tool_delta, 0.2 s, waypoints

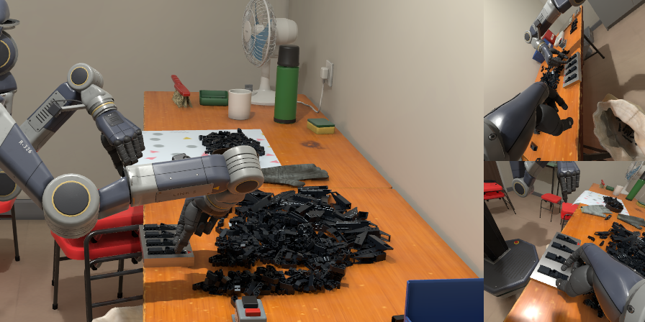R -97 588 1409, -41 91 -7, -16 1 99, 9, tips 15 30 125, 15 64 126, 6 45 72, -10 40 66, -22 40 58. L -239 533 1678, 26 97 2, -56 14 82, 9, tips 15 -30 125, 15 -64 126, 6 -44 74, -10 -40 66, -21 -39 60. Base. Camera 1377, 1 28 96, 100 -4 0

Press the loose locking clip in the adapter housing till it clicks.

R501497496502491500501t500500500i500499500m500500501r500500501l500500500 L500501500500500500501t500499500i500500500m500501499r500500499l500499501 B500500500
